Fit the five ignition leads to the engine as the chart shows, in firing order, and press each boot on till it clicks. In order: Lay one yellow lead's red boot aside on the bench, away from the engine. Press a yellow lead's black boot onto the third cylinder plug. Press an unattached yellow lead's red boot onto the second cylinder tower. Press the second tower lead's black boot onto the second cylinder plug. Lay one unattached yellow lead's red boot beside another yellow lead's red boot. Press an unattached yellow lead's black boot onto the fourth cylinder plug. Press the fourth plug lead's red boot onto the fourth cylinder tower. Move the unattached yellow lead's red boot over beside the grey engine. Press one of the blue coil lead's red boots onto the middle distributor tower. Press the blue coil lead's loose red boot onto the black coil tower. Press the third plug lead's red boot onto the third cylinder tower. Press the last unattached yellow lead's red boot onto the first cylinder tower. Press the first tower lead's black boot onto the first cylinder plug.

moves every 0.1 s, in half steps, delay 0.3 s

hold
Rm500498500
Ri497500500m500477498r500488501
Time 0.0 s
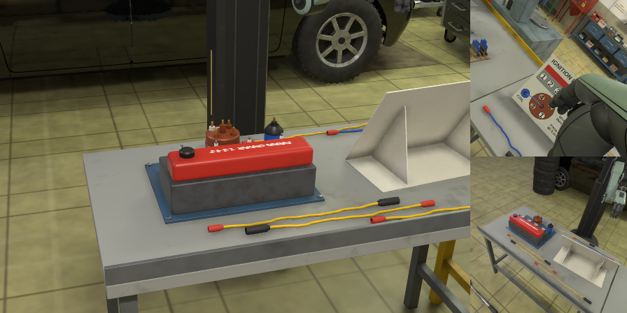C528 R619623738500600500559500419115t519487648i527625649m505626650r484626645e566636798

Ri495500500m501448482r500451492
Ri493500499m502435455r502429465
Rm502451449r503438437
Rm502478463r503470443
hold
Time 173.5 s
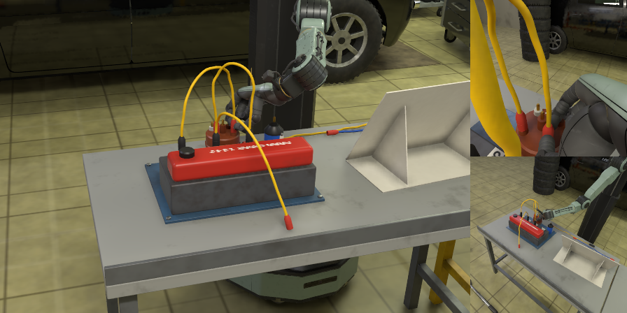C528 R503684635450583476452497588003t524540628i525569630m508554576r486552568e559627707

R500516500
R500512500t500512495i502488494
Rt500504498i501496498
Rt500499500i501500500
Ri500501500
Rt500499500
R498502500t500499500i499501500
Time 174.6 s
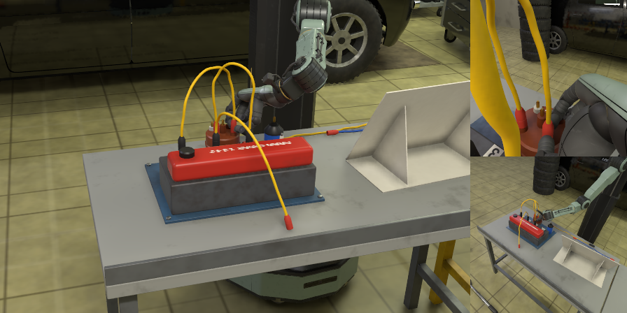C528 R503686635451584476452496587005t524538627i525570630m508554576r486552568e559627707

R500500502t500502500
R505490505t500504500i499505502
R510480508t500501501i499508502m500499503r500499503
R512470508t499500501i499508501m500499507r501497507
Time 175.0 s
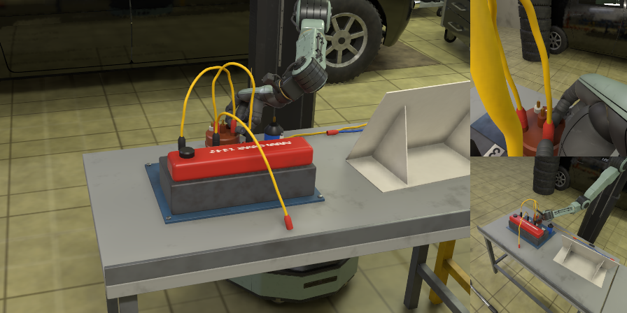C528 R503686634451584476452496587011t524533627i524572629m508554576r486552568e559626707

R514464507t499498501i500503500r501497508
R515462513t498495500i499503499m500500507r501498508
R516462521500498500500m500500507
R516468529502488502500t499497500r500500503
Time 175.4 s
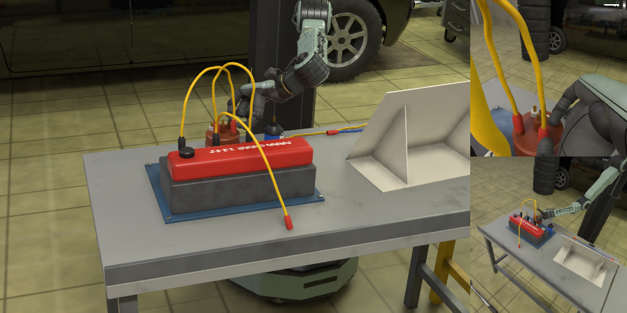C528 R505682635451584476452496587012t524535628i523580631m508553579r486550570e560628709

R511476533507476505500m499499504r500500502
R500490533514462507500
R493502528518452509500
R491508526522450508500
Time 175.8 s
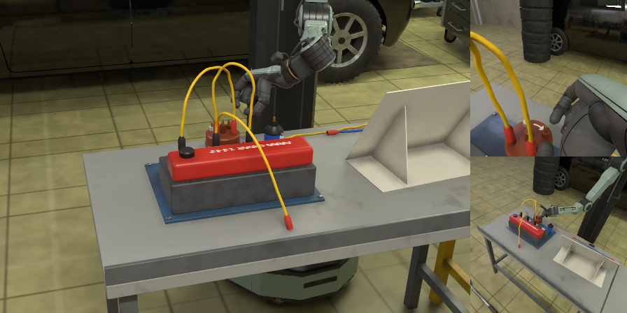C528 R509673640452584475448496585018t522530628i523583630m508553588r487548578e562633715

R493508524522450508500
R494508522522450508500
R494508522524450509500
R494508522524450509500
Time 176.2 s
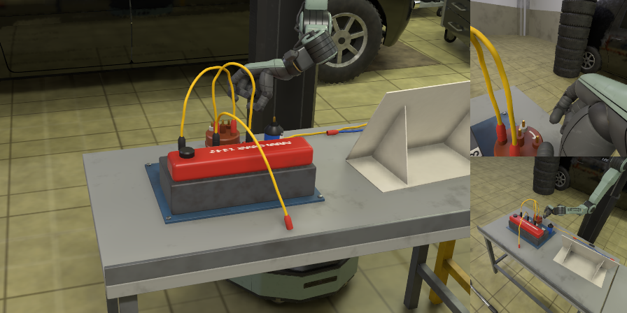C528 R508673646458586471424484562018t522530629i523583630m507552589r487548580e564642732

R496508521524450509500
R496508521524452509500
R496508519524452509500
R496508521524452509500
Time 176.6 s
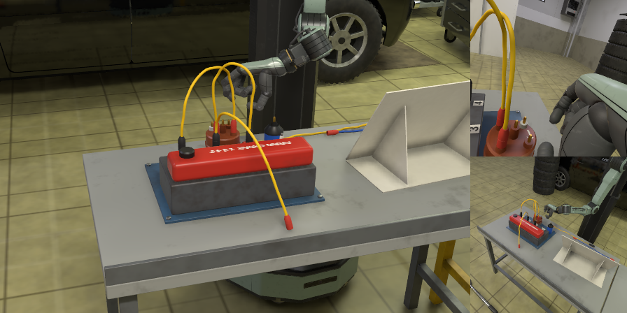C528 R507674651464589472408471525018t522530629i523583630m507552589r487548580e564648748

R498508523524450509500
R501510524525452511500
R503512526523452512500
R507512525523452512500
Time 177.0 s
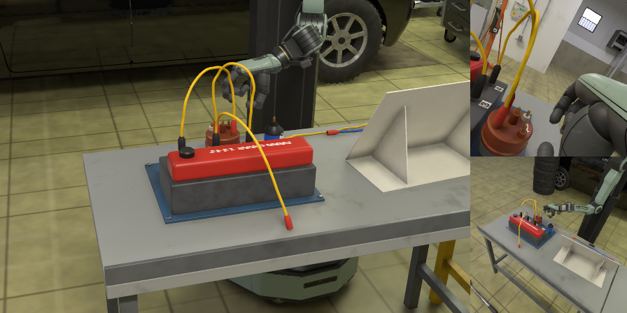C528 R506676655468592477408464483018t522530629i523583630m507552589r487548580e565650761

R507514527523452514500
R509516527524452516500
R511518526522454516500
R513518524519456514500
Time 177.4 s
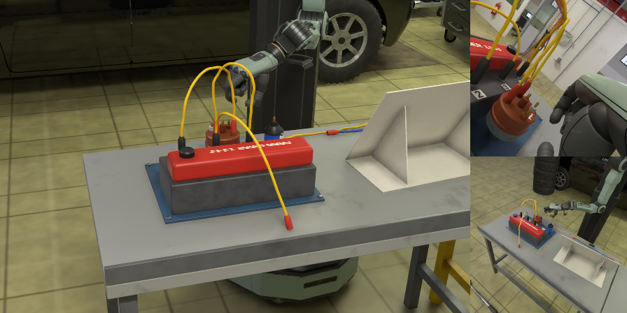C528 R507678661467593483425463445018t522530629i523583630m507552589r487548580e567651773

R513520526519456514500
R513522526520456516500
R513522526518458517500
R513524526517458515500
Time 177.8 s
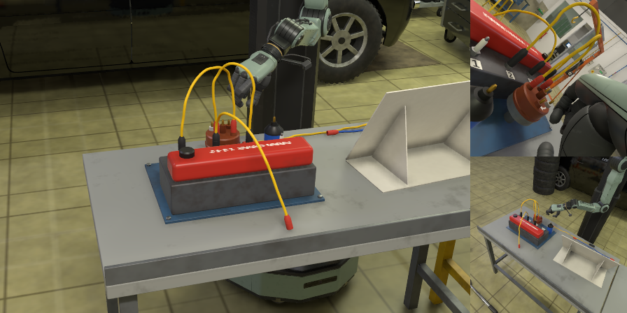C528 R510682667462591486454468417018t522530629i523583630m507552589r487548580e570650782

R513526524517458515500
R512530520516460517500
R516536517514458518500
R517540515514458518500
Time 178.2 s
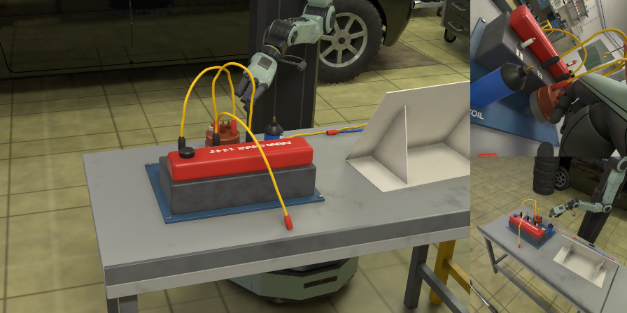C528 R512687672455588485488478403018t522530629i523583630m507552589r487548580e574649788

R516550507513460516500
R510562498511462514500
R500560492508474509500
R492546489
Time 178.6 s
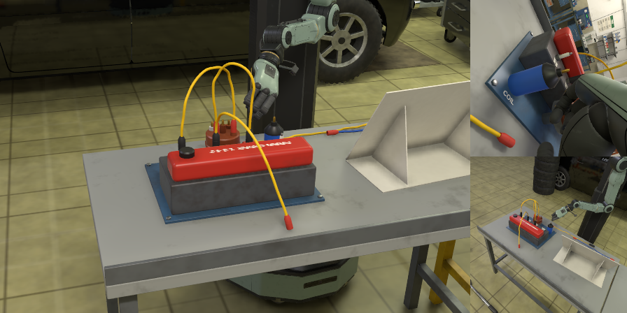C528 R516694676449584480521489403018t522530629i523583630m507552589r487548580e577649791

R493528493
hold
hold
hold
